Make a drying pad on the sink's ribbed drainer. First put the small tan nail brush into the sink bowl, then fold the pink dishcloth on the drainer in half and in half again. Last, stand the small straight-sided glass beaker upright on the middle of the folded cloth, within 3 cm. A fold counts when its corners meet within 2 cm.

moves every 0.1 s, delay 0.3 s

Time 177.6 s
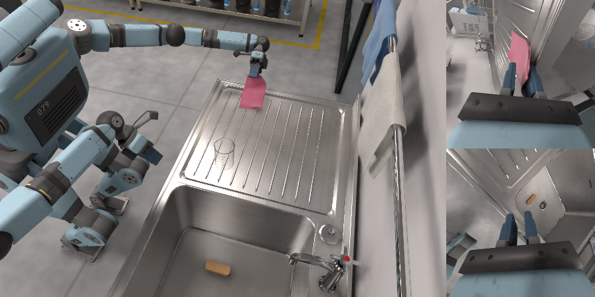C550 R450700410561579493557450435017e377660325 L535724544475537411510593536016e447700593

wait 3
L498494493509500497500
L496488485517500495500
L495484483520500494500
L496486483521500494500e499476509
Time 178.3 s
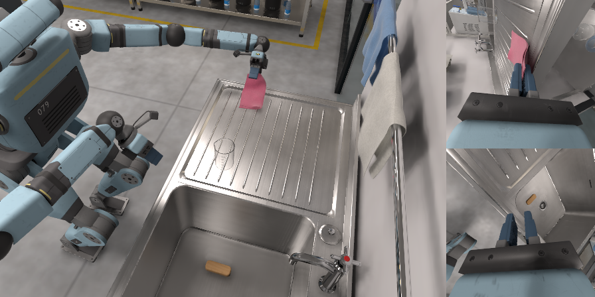C550 R450700410561579493557450435017e377660325 L535725543475539411510592538003e447700593

L496488484521500494500e502477505
L496488485521500495500e503481500
L497490486520500495500e504482497
L497492487520500494500
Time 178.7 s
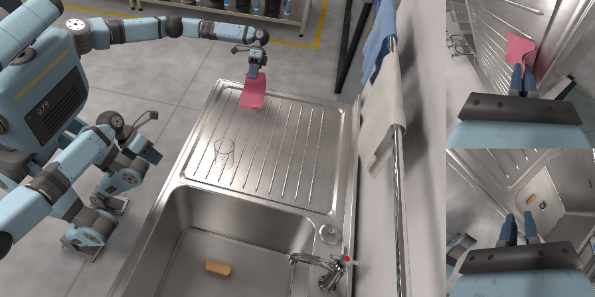C550 R450700410561579493557450435017e377660325 L533718536480567428518575564003e446692598

L497493487521500494500
L497493487521500494500
L497493487521500495500
L497494488521500495500
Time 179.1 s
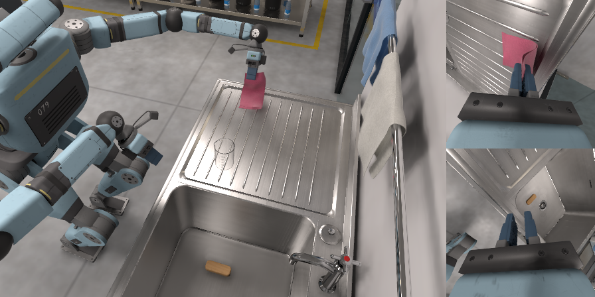C550 R450700410561579493557450435017e377660325 L532714530487587452523549584003e448684597

L497496488520500494500
L497497488520500494500e509484484
L498498490521500495500e509483480
L498498492521500495500
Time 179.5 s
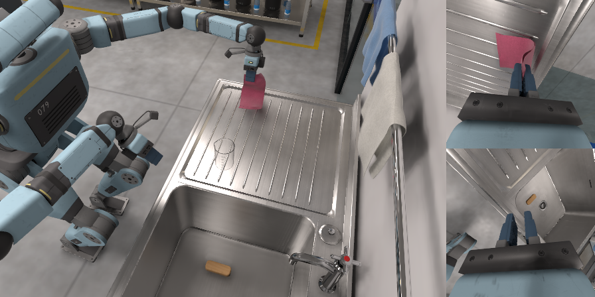C550 R450700410561579493557450435017e377660325 L530711524495598483526518595003e451677591

L498499493520500494500
L498499493520500494500
L498500492521500495500
L499500492521500495500
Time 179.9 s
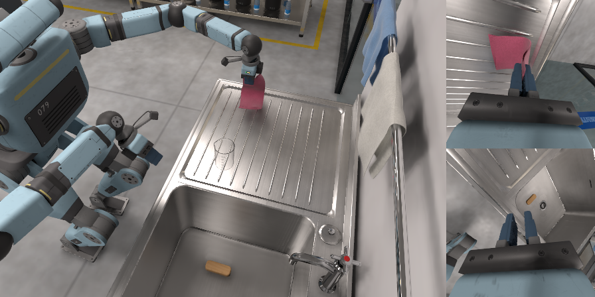C550 R450700410561579493557450435017e377660325 L529710520504599514526485595003e455670584

L498501492521500494500
L498500493519500495500e505490477
L499499495512500497500e502493486
hold
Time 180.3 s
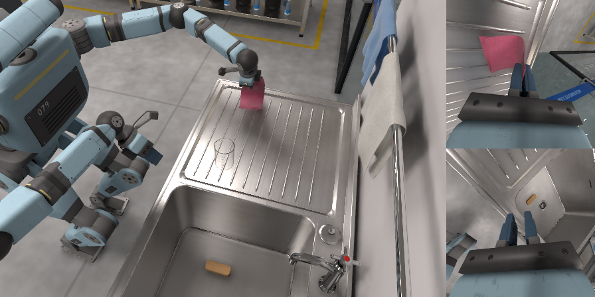C550 R450700410561579493557450435017e377660325 L529711517512589544523454586003e458667574

hold
L500501501
hold
hold
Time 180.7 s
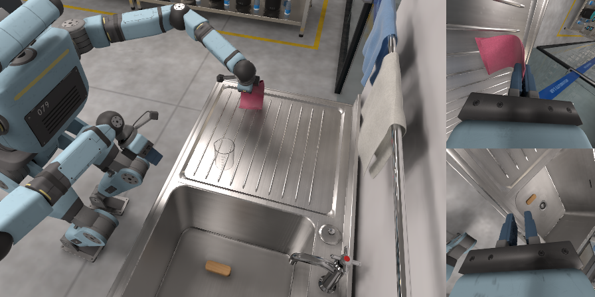C550 R450700410561579493557450435017e377660325 L528710515516581557521441578003e460665567

L499506498504501501500
L498512497507502502500e503497487
L498514497508502503500e502494486
L498513497507502503500e502498487
L498513498506502502500e502503490
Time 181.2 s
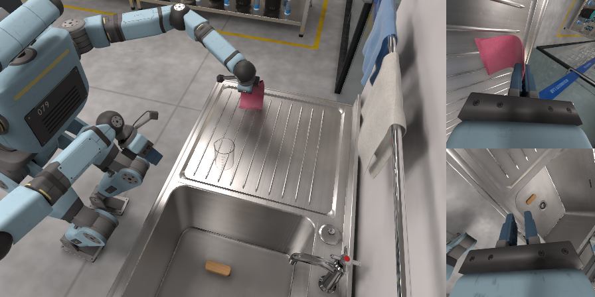C550 R450700410561579493557450435017e377660325 L528711515515580558522440577003e460665566

L498512498506502502500e502504490
L498513498505502502500e502503490
L499512498504502502500e501499491
L500507499
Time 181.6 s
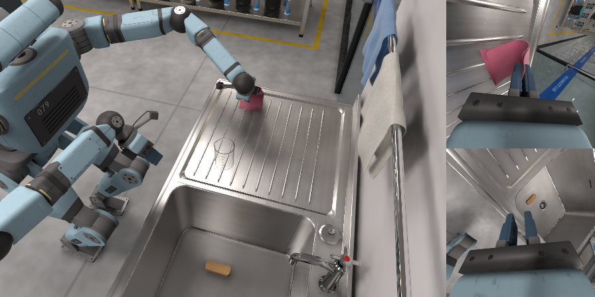C550 R450700410561579493557450435017e377660325 L527718513514573566527433569003e461664561

L500501500501500500500
hold
hold
L499503498500499499500
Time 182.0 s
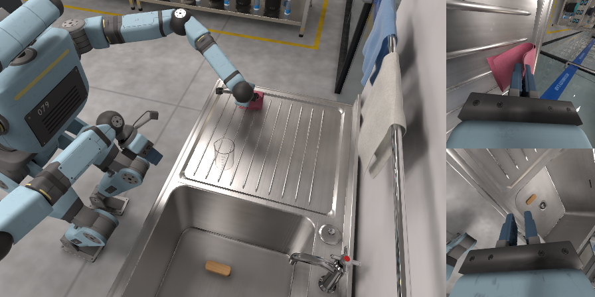C550 R450700410561579493557450435017e377660325 L527722513514570570531429564003e461665557

L499506496500499498500
L499508495500499498500
L500508496499498498500
L500508497499498498500
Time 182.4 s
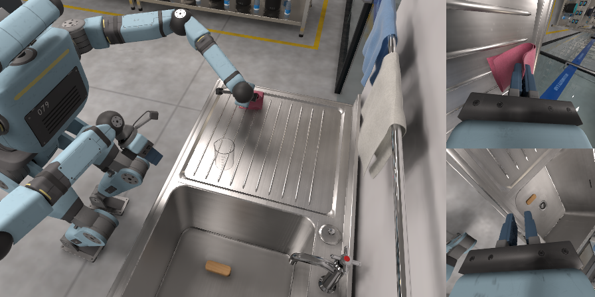C550 R450700410561579493557450435017e377660325 L526723512514569571529429564003e461665557

L500507497500498498500
L500504498
hold
hold
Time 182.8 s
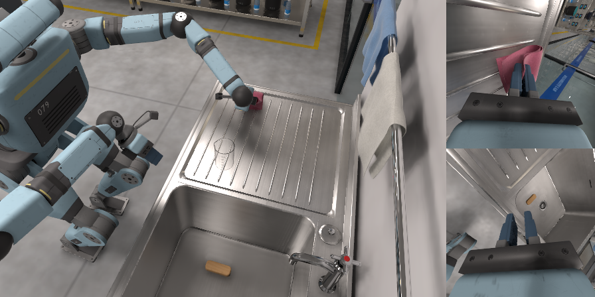C550 R450700410561579493557450435017e377660325 L526726511514570570526429565003e462667555

hold
L500500500500500500511
hold
hold
hold
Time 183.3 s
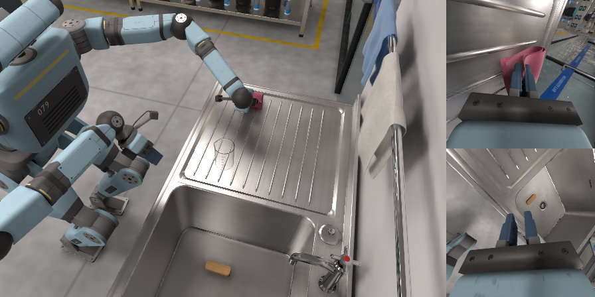C550 R450700410561579493557450435017e377660325 L526727510514569571524428566003e462668555

L499500496
L498499488
L497497482
L496494480e500494485
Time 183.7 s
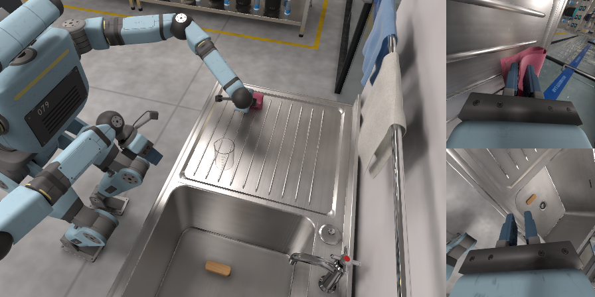C550 R450700410561579493557450435017e377660325 L526727510514569571524428566014e462668555

L495489479496500500500e500485486
L495482481490499500500e499482497
L496480484485499501500e498488510
L496483489481500503500e498492519
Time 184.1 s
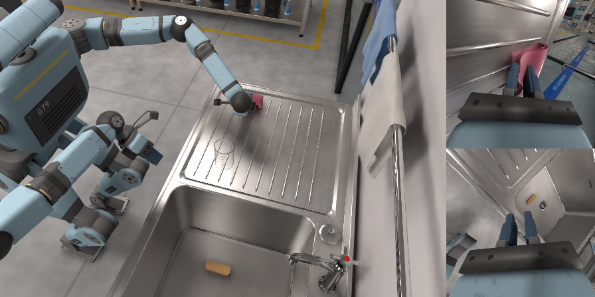C550 R450700410561579493557450435017e377660325 L525725502514570570524429566014e462667549

L496486494479500505500
L496488496478500505500
L496488497478500505500
L495488497478501505500
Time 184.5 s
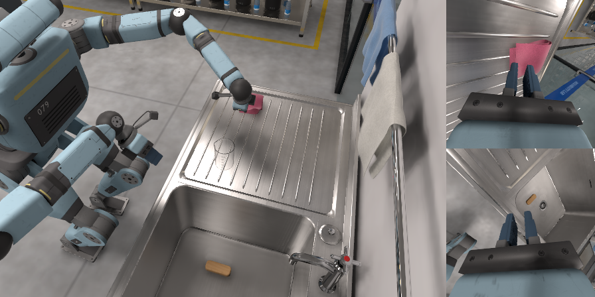C550 R450700410561579493557450435017e377660325 L523717496511585551525448582014e461661552

L495488496478501505500
L496488496478501505500
L497490498483500504500
hold
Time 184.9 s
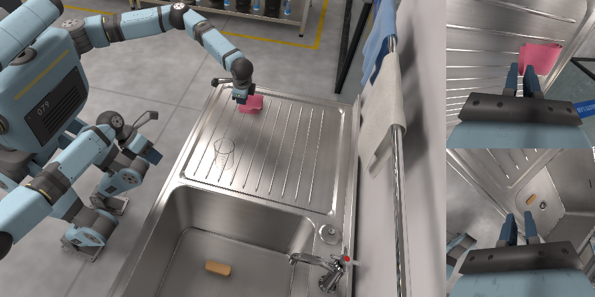C550 R450700410561579493557450435017e377660325 L520712494504598519529480594014e460663565

hold
L500500499500500500500
Le499496501
hold
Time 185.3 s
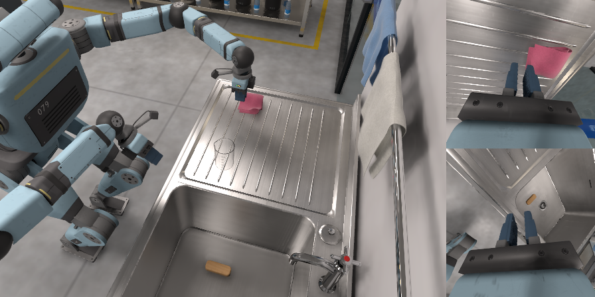C550 R450700411561579493557450435017e377660325 L519709493500600500530500596014e458666573

hold
hold
hold
L503508510503498499525
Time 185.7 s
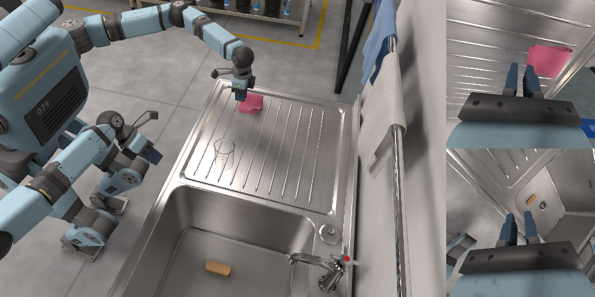C550 R450700410561579493557450435017e377660325 L519708493500600500530500596014e458665573

L506516519506496499540
L507520523508494499540
L507521523508494498540
L506525520507495498533
L505528517506496498500
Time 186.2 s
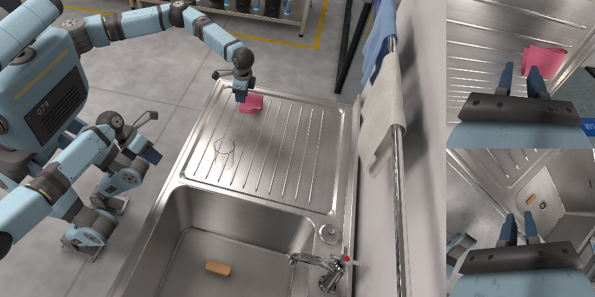C550 R450700410561579493557450435017e377660325 L520712497501600505527495596039e458666574

L504526511504497499500e500505500
L501520504e501504498
L500513500
L500510500500500499497
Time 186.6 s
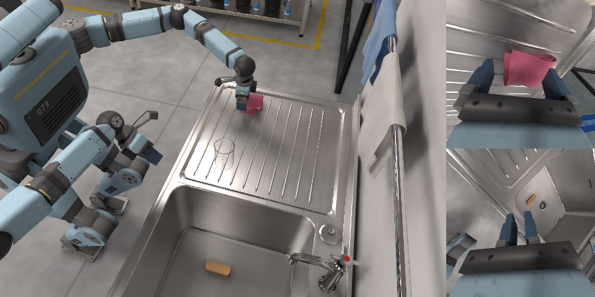C550 R450700410561579493557450435017e377660325 L523723506503599516519484597091e458669575

L500506503
L500503505500500500493
L501502506
L501502506500500500496
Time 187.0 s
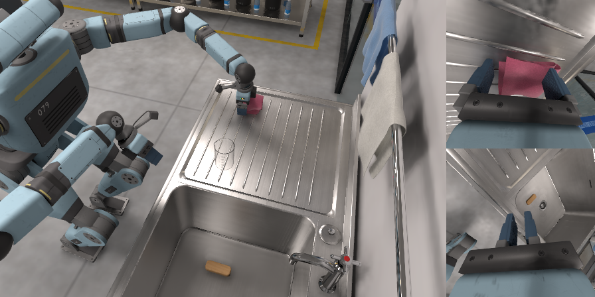C550 R450700410561579493557450435017e377660325 L524730507503598517517483597091e458671575

L501502506
L501501506500500500496
L502502507
L502501506501501500500
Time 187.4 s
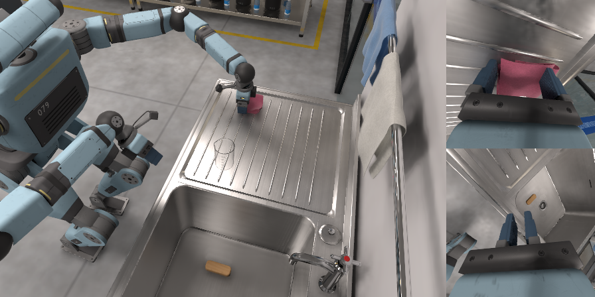C550 R450700410561579493557450435017e377660325 L524731510503599517517483597080e457672577

L501501504
L500501501501500500507
L500501499
L500500498500500500500
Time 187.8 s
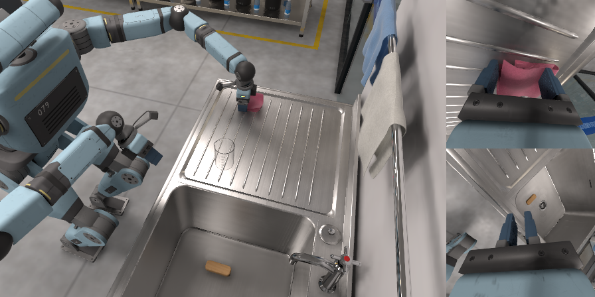C550 R450700410561579493557450435017e377660325 L524731512503599517518483597076e457672578

L500495497
L500489498
L500480498
L499475497499500500500
